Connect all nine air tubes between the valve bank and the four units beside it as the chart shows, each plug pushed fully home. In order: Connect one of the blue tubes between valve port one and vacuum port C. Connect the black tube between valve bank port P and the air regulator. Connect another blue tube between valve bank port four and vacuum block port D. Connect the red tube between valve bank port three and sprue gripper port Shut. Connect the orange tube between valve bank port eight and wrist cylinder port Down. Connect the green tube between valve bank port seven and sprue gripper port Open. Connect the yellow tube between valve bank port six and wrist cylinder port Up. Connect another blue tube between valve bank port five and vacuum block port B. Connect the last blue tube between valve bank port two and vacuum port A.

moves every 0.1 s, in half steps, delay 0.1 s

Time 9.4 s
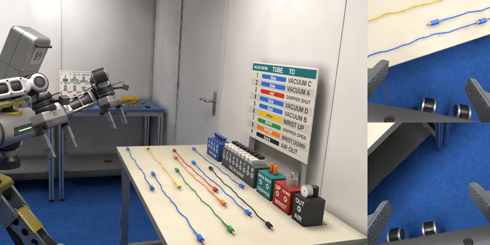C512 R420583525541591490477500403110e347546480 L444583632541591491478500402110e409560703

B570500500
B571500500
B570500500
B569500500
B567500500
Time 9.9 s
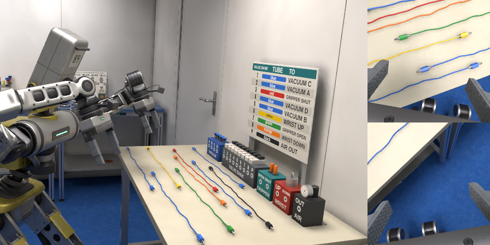C512 R457583517541591490477500403110e384546472 L481583624541591491478500402110e446560695

B563500500
B558500500
B552500500
B546500500
B539500500
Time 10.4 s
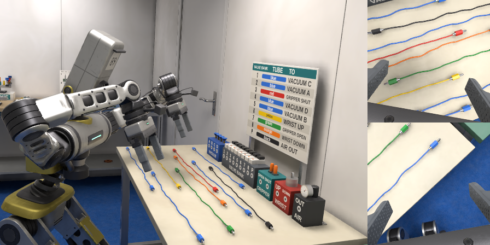C512 R489583509541591490477500403110e416546464 L513583617541591491478500402110e478560687

B532500500
B524500500
B515500500
hold
B501500507
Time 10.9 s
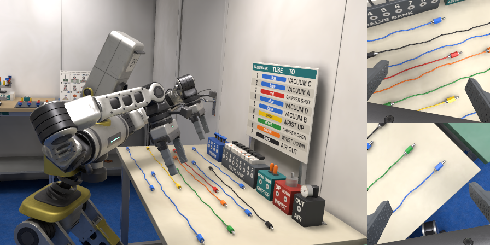C512 R504583506541591490477500403110e431546461 L529583613541591491478500402110e493560684

B500500519
L501500502 B500500534
R501500502500498500500 B500500547
R501500502 L499500503 B500500558
B501500566
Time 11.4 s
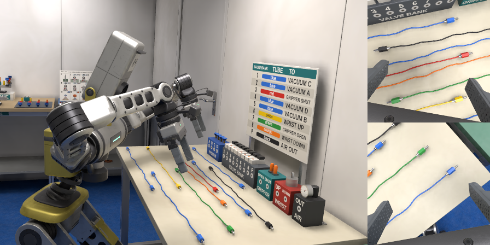C512 R511583514542591494487500401110e443546463 L525583623542591495487500401110e483560690

L501500502 B501500571
B500500573
B500500573
L498500501 B500500569
B500500561
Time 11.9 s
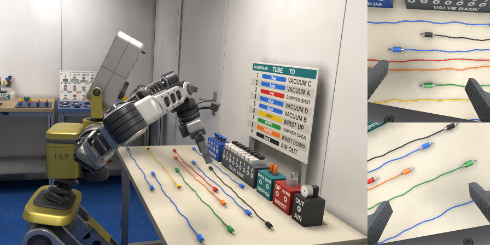C512 R525583541542591506514500401110e473546473 L511583650542591505513500401110e453560704

B500500551
B500500539
L501500497 B500500526
R499500498 B500500512
L503500497
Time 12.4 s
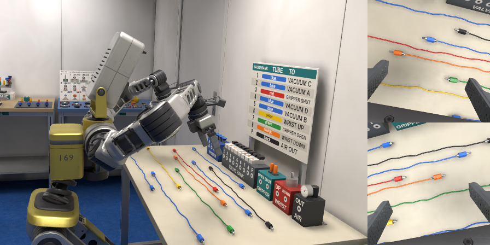C512 R531583560540591513531500405110e491546484 L497583665540591513530500405110e431560708

hold
hold
hold
R505500507500506500500 L503500508500494500500
R510500516502512499497 L509500518500486500497
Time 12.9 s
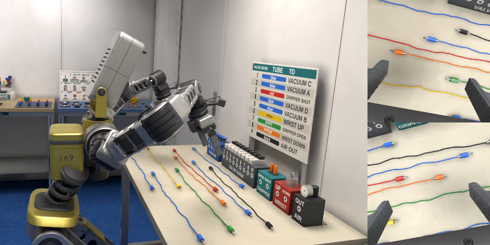C512 R531583560540591513531500405110e492546484 L497583665540591513531500405110e431560707

R516500528502522499500 L516500533500476500500
R522500537504532501495 L522500543501468502495
R524500542504536501500 L525500551499464503500
R526500544504538499495 L525500553500462500495
R524500544503538497500 L523500553500462500500
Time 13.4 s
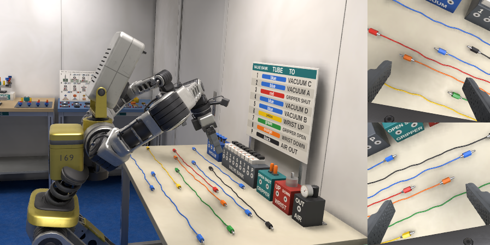C512 R536583568542591506509502400102e496540495 L502583674535591521552500414102e433560707

R524500544506538498494e512470568 L523502553500462500494
R526500544506538498500 L525500553500462500500
R526498544503538497494 L525500553500460500494e516486490
R526500542503536497500 L525500553500460500500e514476486
R524502542503536497494 L525498553500462500494e514474484
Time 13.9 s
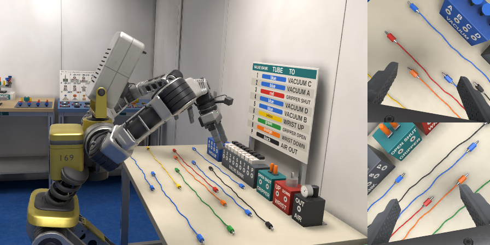C512 R543583580544590493473506404085e500532514 L509583688525592532579500439085e437558705

R524500542503538497500 L525498551500462500500e520482484
R526500544503538497494 L525498551500462500494
R526500544503538497500 L525500551500462500500
R526500544503536497495 L525500551500462500495
R524500542502536495500 L525500551500462500500
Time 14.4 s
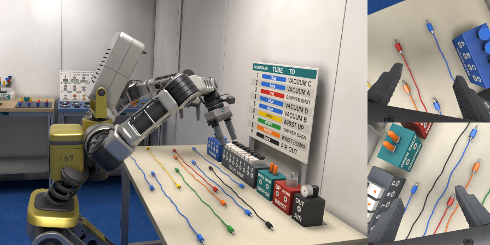C512 R550583591541589480441509420073e503532534 L516583702511592538596500471073e443554701

R524504542502538495495 L525504551500462500495
R526520542502538495500 L525520551499462498500
R526540542501536496497 L525540551499462498497
R522566539501536496500 L523566547500464500500
R521588535501534496500 L521586541500468500500
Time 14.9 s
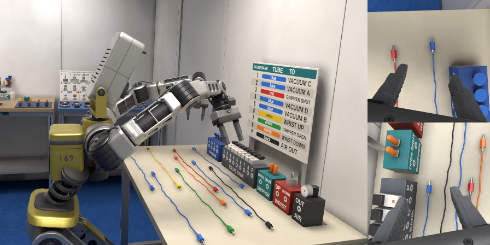C512 R557587602535588468417513445060e504539556 L522587716498593538600500507060e454556695

R519596529501526496500 L517596534500472500500
R514592522501520497500 L512592528500478500500
R509578514501514497500 L508578516499486498500
R505564509501510497500 L505562509501490497500
R501542504 L501542504
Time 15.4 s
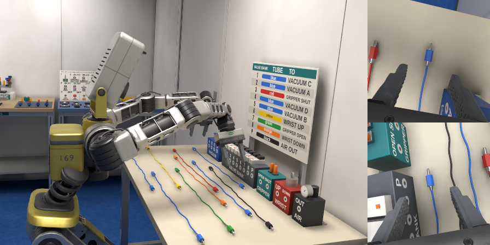C512 R561611609529587461407515466060e507557570 L526611724489593535595500530060e462567693

R501526502 L501526502
R500512500500500500500 L500512500
hold
hold
hold
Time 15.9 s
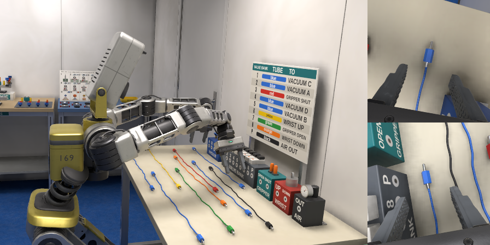C512 R561617610528587460406516469060e508560571 L527617724488593536595499532060e462570694

R502500489500500500469 L496502508498500501463
R506504476 L492508518
R512516468501500497500 L487522524
R515528465 L485534529
R513534472 L487538524500502500500
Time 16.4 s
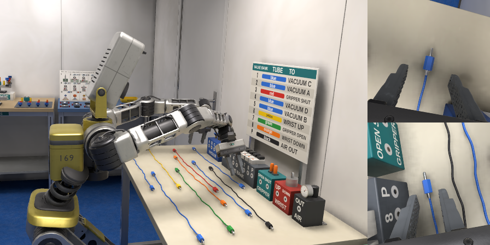C512 R563620605529587460407517468029e510559567 L525620728488593535595500532042e461571695

R510534481 L493536515
R508530493e512522491 L496530508
R506524498e511524496 L501524502
R503518501e506518498 L500516500
R500510500e506514500 L500510500
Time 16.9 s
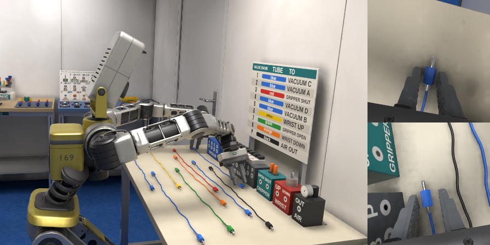C512 R565627601529587460407517469029e513562563 L523629731488593535595500531023e459574697

R493506498498500507500
R488504496495500515500
R486504497493500522500
R487506498492500524500
R491504499495500515500
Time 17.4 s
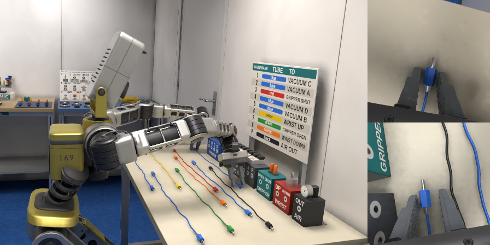C512 R563629601519588457405505468029e514567564 L523629731488593535595500531023e459575697

R496502499498500505500
hold
hold
R500500500500500500484 L500500500501500502490
hold
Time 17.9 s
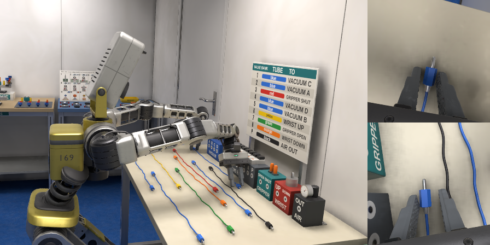C512 R562629601515588456405500468029e513569567 L523629731488593535595500531023e459575697

L500502500500500500500
hold
L500500500500500500497
R500500500500500500497
R500496500 L500498500
R499484504 L499484498
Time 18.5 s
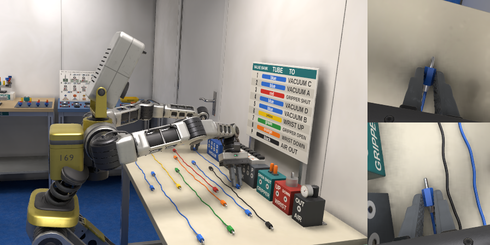C512 R562629601515588456405500468015e513569567 L523629731488593535595501531015e459575697

R497466510499496498500 L500466494500504500500
R492444526502484495500 L500442483500516500500
R486428543504472492500 L499428473500528500500
R482432551504466492500 L499430468500534500500
R481446554504464492500 L503446467500536500500
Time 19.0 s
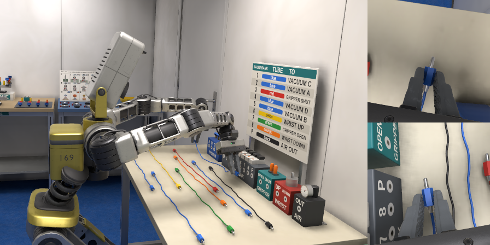C512 R560616607524588460411504455015e511562567 L523616727493593537599500517015e456570699

R483464553505464492500 L506464468498538501500
R483476553507462491500 L504476469498538501500
R482488551508462493500 L506488470500538500500
R484496550506462494500 L508496469500538500500
R485500552508464493500 L508500469498536501500e483492506
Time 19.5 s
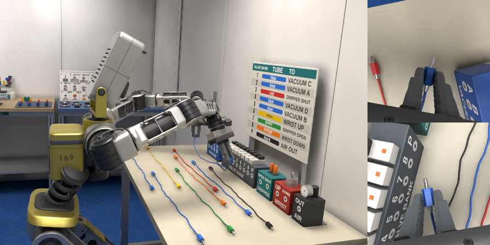C512 R555609621542588476432513428015e508554567 L524609718507593537598500482015e450566702

R483500553509464495500 L509502471498536501500
R482500551509462497500 L509500471500538500500
R482500551509462497500 L511502471500538500500
R484500550509464497500 L511500471500538500500
R484500550509464497500 L509500471498538501500
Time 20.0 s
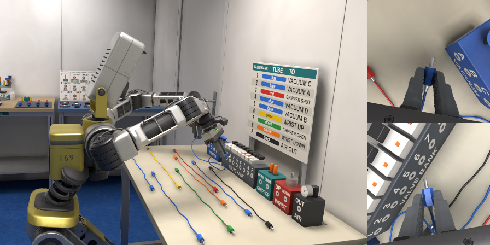C512 R551609635551586499461522410015e507552566 L527609710519593533586501449015e446565703

R482500551509462497500 L509500471498538501500
R483500553511462496500 L511500471499538498500
R485500552512464498500 L510500469499536498500
R484502550511464500500 L510502469500536500500
R483502553511462500500e504510501 L511502471500538500500
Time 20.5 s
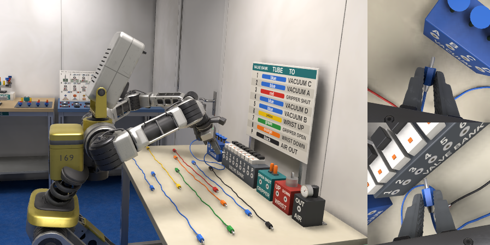C512 R546609650549584525494532405015e509554565 L529609702529593524563500422015e444566705

R485504552509462501500e504516505 L511504471500538500500
R487514553509464501500 L514514474498536501500
R495526551509468501500 L521528475498532501500
R505536543507476502500 L524538483500524500500
R512538532504486501500 L524542491500514500500
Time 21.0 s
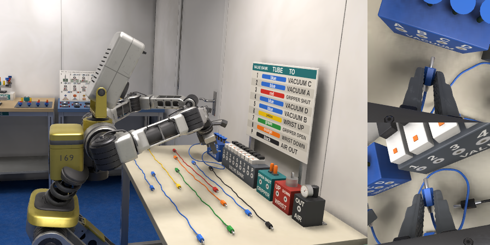C512 R544613663536581546524539411015e510560567 L534613695535593513535500406015e444568705

R514532521503494501500 L521534499500506500500
R513520508 L516520503
R507508502 L507508502
hold
hold
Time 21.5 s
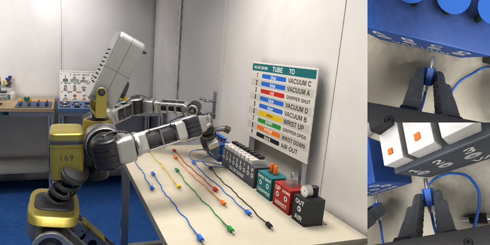C512 R546619667534581548528541413015e510568571 L538619695535593512530500405015e448571704

hold
R500500500500500500492 L501500502500500500492
R501502502501496497492 L503498503500500500492
R503506503501494497493 L508498504500500500493
R508506504 L510498503
R510502503500498500500 L510500503
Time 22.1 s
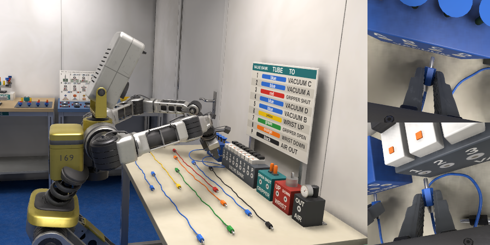C512 R547619667534580550530541414015e511568571 L538619695535593512531500405015e448571704

R510500503 L510500503
R511500502 L511500502
R510500505 L512500504
R512500504 L512500504
R513502506 L512500504
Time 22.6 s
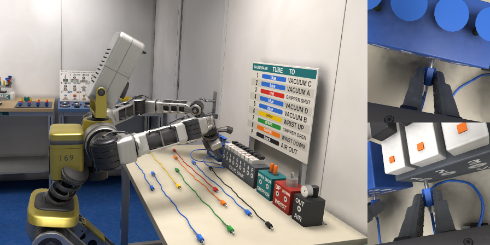C512 R549619668533580550531541414015e510570572 L541619696535593512530500405015e451571702

R515502505 L515500505501500497500
R515500505 L515500507
R517500507501500497500 L515498505
R520500508 L517498507
R522500507 L520498508
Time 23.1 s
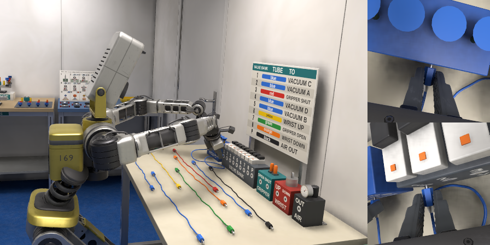C512 R551619669532581549531540414015e509571574 L543619697534593511530500405015e453572701

L520498508
hold
R510500505 L508498504
R505500502 L503500503
R501502502 L498500501
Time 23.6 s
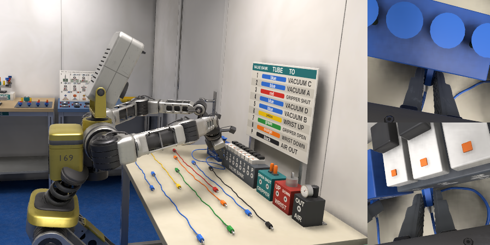C512 R552619669532581549531540414015e508572575 L544619697534593511530501405015e454572700

R500502500
R500502500500500500500 L498500501500500500500
hold
hold
R500502500500500500510 L498500501500500500510
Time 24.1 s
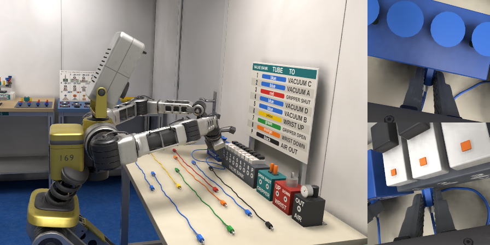C512 R552619669533580550531541414015e509571574 L544619697536593512530500405015e453572701

R500502500500500500506 L498500501500500500506
hold
hold
R499496498 L499496498
R494484489 L494484496
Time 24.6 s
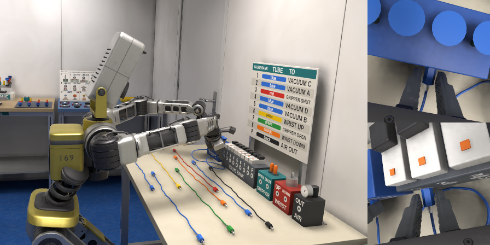C512 R552620669533580550531541414021e509572574 L544619697536593512530500405021e453572701

R492472473500502500500 L490470491500498500500
R498462441497510499500 L487460481500492500500
R506462415496518499500 L489464470500486500500
R512470398493524498500 L495474462500478500500e510474488
R516482390491530499500 L500486458501472502500
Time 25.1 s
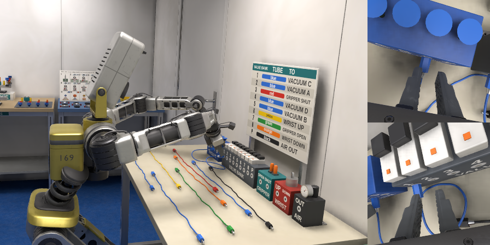C512 R551612658537581546525539412021e513562562 L541611693535593514535500407021e452568701

R519490387491536499500 L501492457501470502500
R521496386490538502500 L501496457500470500500
R521500386490538502500e498464441 L500498460500468500500
R521500386490538502503 L500500460500468500503
R519500389490538502500 L500500458500470500500
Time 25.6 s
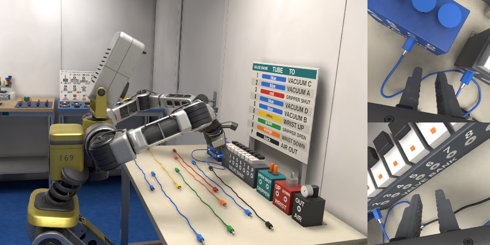C512 R556609628549583526496532405021e515551544 L541609682530593523560500420021e458563696

R519502393488538502503 L500502458500470500503
R519502393489538504500 L500500460500468500500
R517500394491538503505 L501500461500468500505
R517500394491536505500e491488457 L501500461500468500500
R518500396491536505507 L501500461500468500507
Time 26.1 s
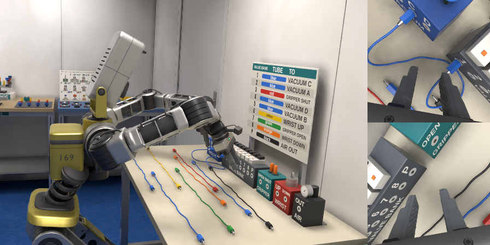C512 R561609599552585501463524410032e514547530 L541609671522593530580500441032e465561688

R518500398491538505500 L500500460500470500500
R518500398491538505506 L500498460500470500506
R517500398492536507500 L501500461500468500500
R517502400492536507507 L501502461500468500507
R517504400492536507500 L501504461500470500500
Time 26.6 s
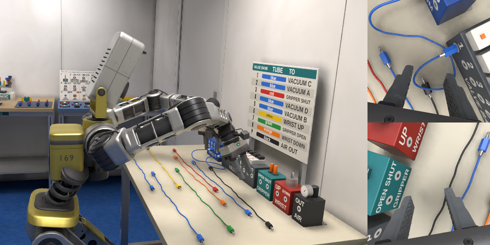C512 R565609571544587478434515426045e512546519 L541609660512593535594500467045e473560678

R518506402494538506506e502520463 L502506463500470500506
R516510403495538508500e502524465 L500510464500468500500
R517514405495536508500 L500514464500470500500
R515518412495534508500 L500518466500472500500
R513520423496530506500 L502520470500474500500
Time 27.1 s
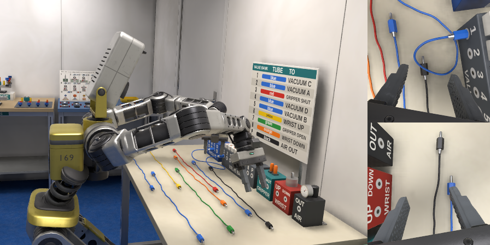C512 R569612544527588461412506453058e511551509 L541611650501593537600500495058e479562668

R511520441498524505500e505524485 L500520477500478500500
R508518457498520505503e506528487 L498518484500484500503
R504514475499512503500 L501516491500490500500
R502510489498506501500 L501512496500494500500
R501504497
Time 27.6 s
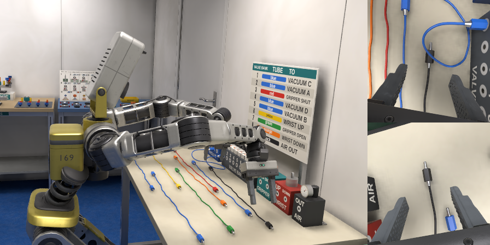C512 R572617530513588455404500472061e513557506 L541616644495593537599500514061e483565662

R500502500500502500500
hold
hold
hold
hold
R503502490500500500462
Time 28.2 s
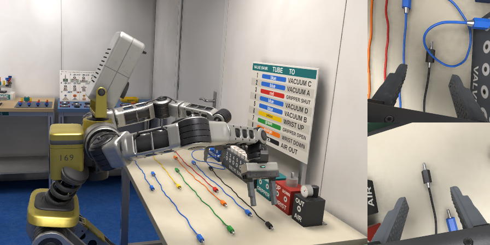C512 R572617529512588454403500474061e513557506 L541617644494593537599500515061e483565662

R506504476
R511518464
R512530462
R509538467
R505538479
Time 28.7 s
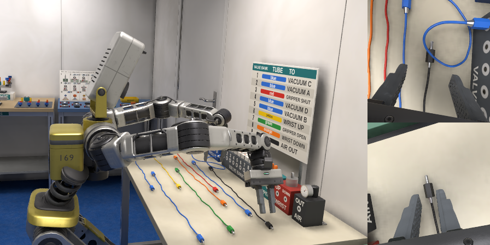C512 R574622522512588455403500474023e512559503 L541617644494593537599500515061e483565662

R503532490e503526490
R501526497e504526492
R500518500
R500510500 L500500500
hold
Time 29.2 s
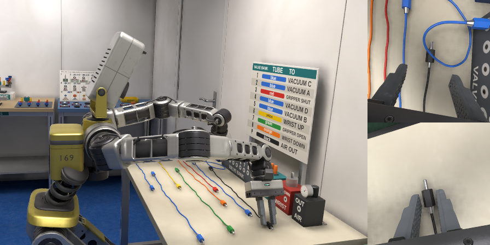C512 R574629520512588454403500474023e513565501 L541617644494593537599500515061e483565662

R500502500
R500500500500500500489
hold
hold
hold
hold
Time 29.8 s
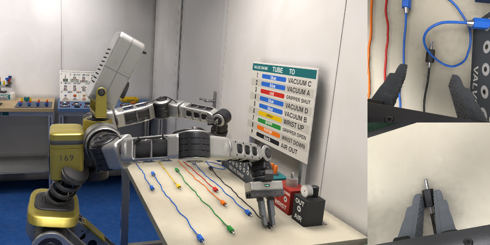C512 R574629520512588454403500474015e513565501 L541617644494593537599500515061e483565662

hold
R500498500
R500484500 L501496497
R500466500 L501488496
R501438496 L503476490500498500500
R504418488 L504468482500496500500
R510432469 L507470459500492500500
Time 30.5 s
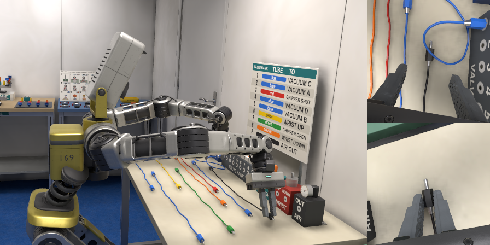C512 R575619519513588455404500474015e512562500 L542614643494593537599500516061e483564660

R515460452 L512476440502490499500
R517484447 L512488434502490499500
R517494452 L509496443500490500500
R513498466 L506502464500492500500
R509500478 L505502479
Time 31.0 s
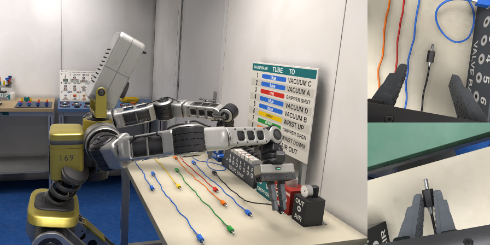C512 R578611507512588455403500474015e509560497 L544609628491593536597500524061e486564644

hold
R501500496
hold
hold
L500510511500498500462
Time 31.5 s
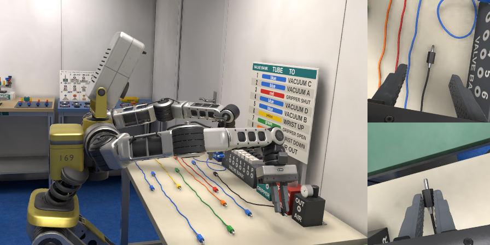C512 R579612505512588454403500474015e509561496 L544610627491593536597500525061e486564641

L498522524500496500500
L496542531500496500500
L496558529
L497560520500498500500
L498554513
